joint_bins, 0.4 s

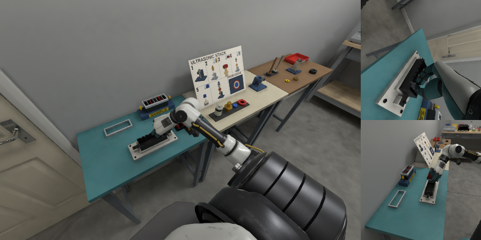R joints 2 38 116 65 -71 -75, 457 -284 76, 50 -7 -86, 14 99 0, 10, tips 15 34 125, 24 59 125, 7 60 126, -10 41 58, -22 41 53. Torso joints 430. Base. Head -41 47. Camera 52 -58 653, 51 -45 -73, -66 -75 0

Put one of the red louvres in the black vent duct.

132 164 114 164 141 126 28 128 128 128 128 128 128 128 128 128 128 128 131 128 127 131 128 128 128 128 128 128
